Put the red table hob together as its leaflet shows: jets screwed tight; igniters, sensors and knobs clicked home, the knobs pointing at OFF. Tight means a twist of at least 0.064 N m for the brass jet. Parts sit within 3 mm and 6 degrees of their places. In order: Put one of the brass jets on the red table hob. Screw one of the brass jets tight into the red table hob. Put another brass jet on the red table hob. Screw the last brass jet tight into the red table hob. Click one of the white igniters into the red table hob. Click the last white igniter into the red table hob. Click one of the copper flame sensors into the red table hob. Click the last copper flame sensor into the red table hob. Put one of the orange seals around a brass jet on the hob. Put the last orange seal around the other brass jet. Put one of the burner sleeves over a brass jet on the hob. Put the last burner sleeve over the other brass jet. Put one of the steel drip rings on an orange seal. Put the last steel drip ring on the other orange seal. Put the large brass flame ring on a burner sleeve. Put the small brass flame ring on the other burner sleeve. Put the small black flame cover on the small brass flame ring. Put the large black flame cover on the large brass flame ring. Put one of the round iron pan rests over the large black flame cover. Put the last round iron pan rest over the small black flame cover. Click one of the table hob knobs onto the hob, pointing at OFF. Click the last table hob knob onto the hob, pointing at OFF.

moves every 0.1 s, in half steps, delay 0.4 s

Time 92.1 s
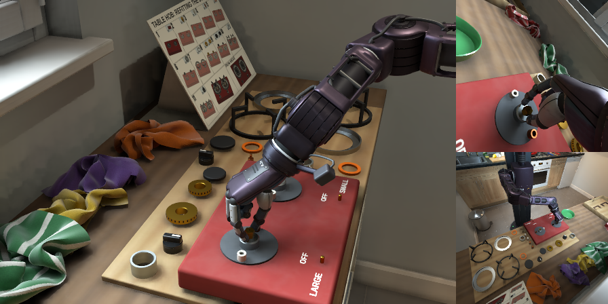C529 R508624409500600500402501481000t503529604i524546605m505538558r492535552l482534547e573568465

Rt510509497i495491495
Rt510511496
Rt510512496
Ri498489495
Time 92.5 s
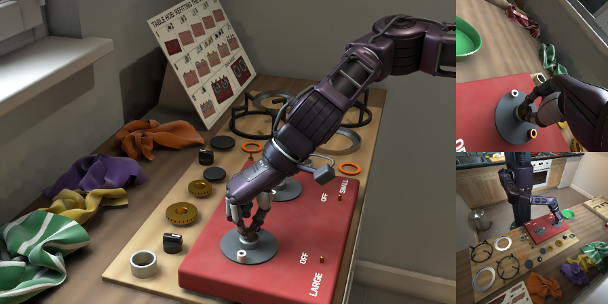C529 R508624409500600500402501481000t506530604i521544605m505538558r492535552l482534547e573567465

Rt509514495i499488495
hold
Rt503498499i499502500
Rt502495500i499505500
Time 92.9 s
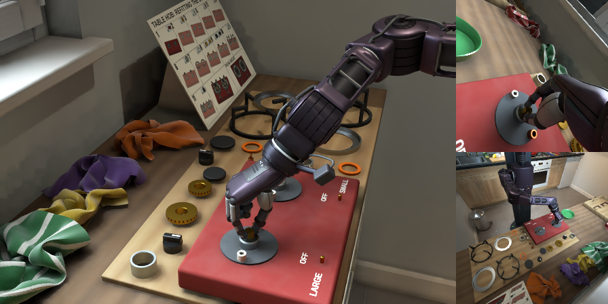C529 R508624409500600500402501481003t509527604i517547605m505538558r492535552l482534547e573568465

Rt500496500i500505500
Rt495498500i504503500
Rt491501500i509499500
R501500498t489505500i510495500
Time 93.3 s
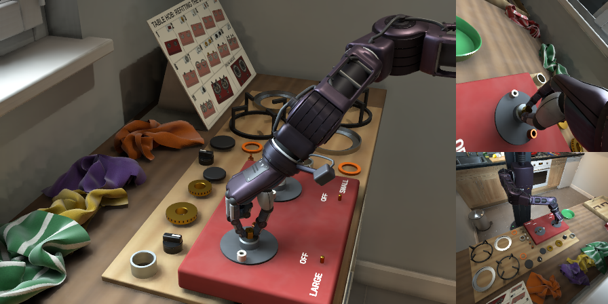C529 R508624409500600500402501481005t513526604i514548605m505538558r492535552l482534547e573568465

Rt493506500i507494500
Rt500508500i501492499
Rt507511499i495489497
Rt510512497i493487495
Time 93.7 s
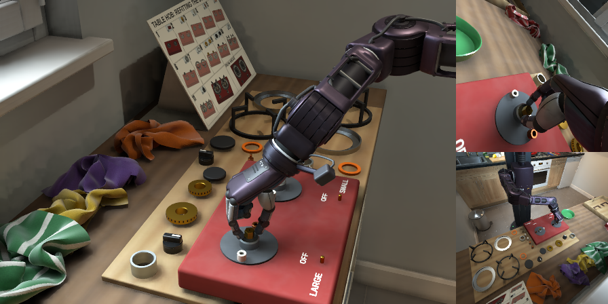C529 R508624409501600500402501481010t509523604i517552605m505538558r492535552l482534547e573568465

Rt511508499i495491497
Rt511508498i497492497
Ri497492497
Rt510510497i496491496
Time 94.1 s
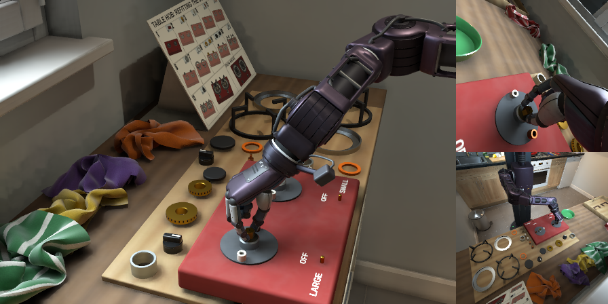C529 R508624409501600500402501481000t504529604i522544605m505538558r492535552l482534547e573568465

Rt510511496i496490495
hold
Rt509513495i498489495
hold
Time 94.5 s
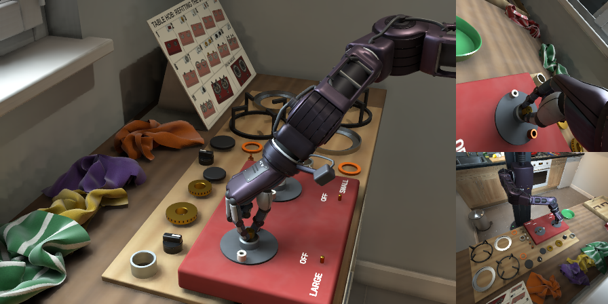C529 R508624409500600500402501481000t506529605i521545606m505538558r492535552l482534547e573568465

Rt508514495i499488495
Rt503500500i499502500
Rt502497500i499505500
Rt501496500
